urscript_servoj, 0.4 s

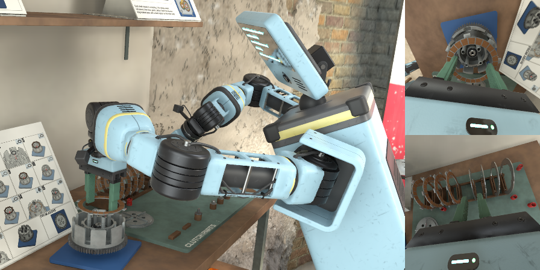R joints 133 27 -103 114 -125 82 -82, 567 -93 140, 70 -6 -71, -9 -100 -1, 22. L joints 130 55 -95 93 -81 94 113, 531 337 132, 0 -2 -100, 96 -27 1, 66. Torso joints 409. Base. Camera -59 1377 602, 31 -92 -24, -94 -34 9
servoj([2.3150, 0.4769, -1.8027, 1.9945, -2.1741, 1.4226, -1.4388]) # right
rq_move(204) # right
servoj([2.2688, 0.9602, -1.6664, 1.6316, -1.4161, 1.6492, 1.9707]) # left
rq_move(101) # left
set_torso([0.409])
set_base([0.000, 0.000, 0.0000])

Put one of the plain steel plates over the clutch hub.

servoj([2.2796, 0.4700, -1.8263, 1.9401, -2.2122, 1.3822, -1.4585]) # right
servoj([2.2586, 0.9718, -1.7216, 1.6465, -1.4430, 1.5985, 1.9738]) # left
rq_move(88) # left
set_base([0.000, 0.000, 0.0004])
